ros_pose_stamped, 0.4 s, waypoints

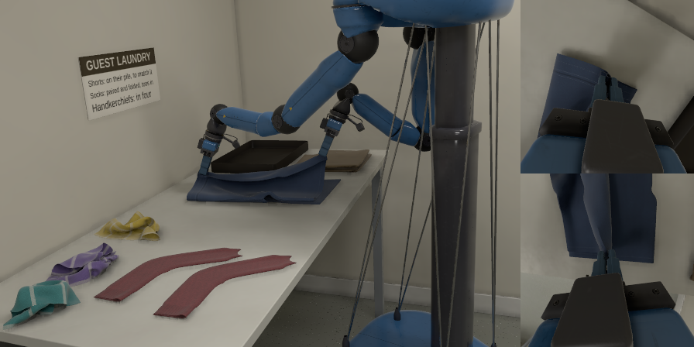R 348 2 138, 30 31 -90, 46 -87 -14, 7. L 744 212 83, 30 21 -93, 51 -86 -3, 9. Base. Camera -685 1609 601, 62 -74 -27, -78 -62 -8
right_pose: {position: {x: 0.3484, y: 0.0015, z: 0.1379}, orientation: {x: -0.950, y: -0.221, z: -0.187, w: 0.118}}
right_gripper: {position: 0.0070}
left_pose: {position: {x: 0.7443, y: 0.2119, z: 0.0830}, orientation: {x: -0.948, y: -0.258, z: -0.177, w: 0.064}}
left_gripper: {position: 0.0090}
base: {forward: 0.0000, left: 0.0000, turn_left: 0.000}

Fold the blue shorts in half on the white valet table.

right_pose: {position: {x: 0.3431, y: -0.0176, z: 0.1144}, orientation: {x: -0.956, y: -0.200, z: -0.155, w: 0.151}}
right_gripper: {position: 0.0075}
left_pose: {position: {x: 0.7409, y: 0.1990, z: 0.0720}, orientation: {x: -0.950, y: -0.212, z: -0.211, w: 0.093}}
left_gripper: {position: 0.0047}
base: {forward: 0.0002, left: -0.0003, turn_left: 0.000}
